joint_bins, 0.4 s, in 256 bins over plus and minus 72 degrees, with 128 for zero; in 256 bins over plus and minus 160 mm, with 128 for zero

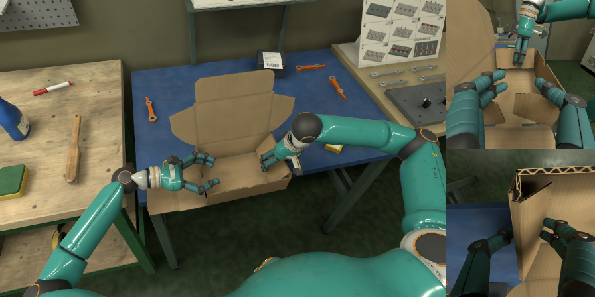R joints 92 59 -54 120 74 -96 -13, 485 -128 893, 26 2 -97, -3 100 2, 38, tips 0 -13 145, 12 43 146, -12 39 146. L joints 48 62 -23 107 135 -52 16, 467 91 939, 2 -99 -17, -100 -1 -6, 46, tips 0 32 145, 12 -33 146, -12 -29 146. Torso joints 399. Base. Camera 24 181 1608, 60 -17 -78, -23 -97 3

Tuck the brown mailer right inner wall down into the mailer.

127 130 129 129 128 128 127 44 128 129 127 128 129 128 128 129 128 128 128 128 128 128 128 128 99 128 128 128 128 128 128 128 128 128 128 128 128 128
